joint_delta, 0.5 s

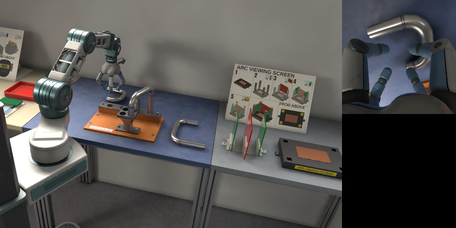R joints -47 29 45 68 -6 66 155, 633 291 920, -1 4 -100, -67 -74 -3, 56, tips 0 -39 156, 40 0 156, 0 36 156, -36 0 155. Torso joints 592. Base. Camera -451 -876 1695, 71 49 -50, 61 -79 9

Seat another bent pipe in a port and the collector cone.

R648380634262325590680506t500498502i499500501m500504502r496500502 B500500500
